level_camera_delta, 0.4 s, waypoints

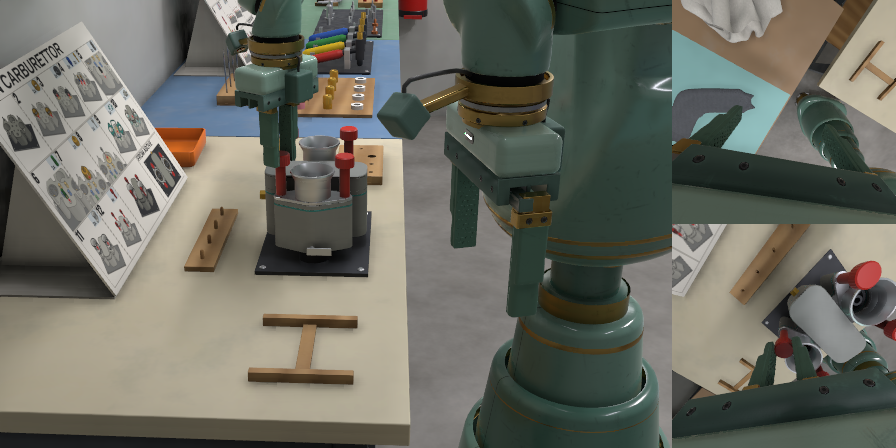R -75 375 1081, 0 100 0, 58 0 81, 23. L 120 307 620, 0 100 0, -22 0 98, 110. Base. Camera 529, 0 40 92, 100 1 0

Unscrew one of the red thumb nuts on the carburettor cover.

R500496500500405500489 L500500500 B500500500
